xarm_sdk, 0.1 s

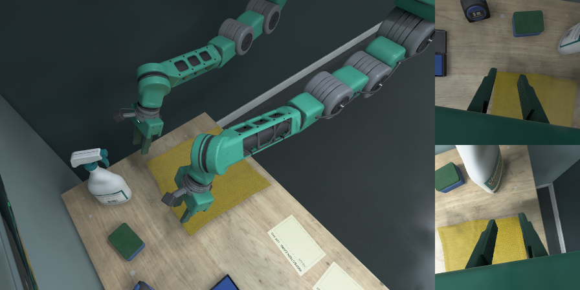R 754 -86 1014, 42 1 -91, 2 -100 0, 40. L 773 174 1013, 42 -8 -91, -19 -98 0, 40. Camera 848 433 1684, -36 -45 -82, -78 62 0
right.set_servo_cartesian([754.1, -85.6, 1013.7, -179.8, -25.0, 0.8])
right.set_gripper_position(331)
left.set_servo_cartesian([773.1, 174.2, 1013.1, -179.8, -25.1, -10.8])
left.set_gripper_position(326)

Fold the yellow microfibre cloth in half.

right.set_servo_cartesian([752.8, -85.7, 986.7, -179.9, -24.9, 0.8])
left.set_servo_cartesian([773.1, 174.2, 986.1, -179.8, -25.0, -10.8])
